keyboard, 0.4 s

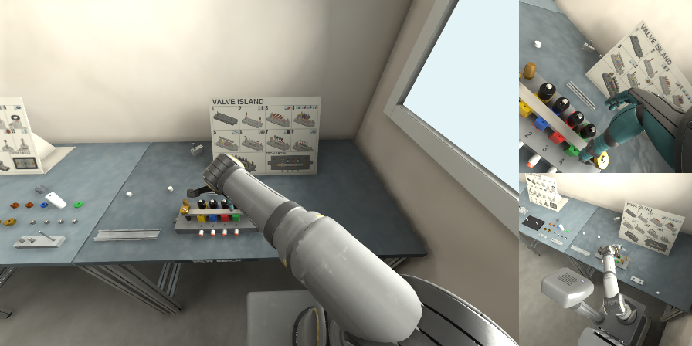R -80 433 359, 0 100 1, -2 -1 100, 81, tips 13 -8 104, 18 86 105, 4 87 105. Base. Camera 551, 0 69 72, 100 0 0

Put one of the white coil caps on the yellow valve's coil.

> a1 B 15 63 0.0
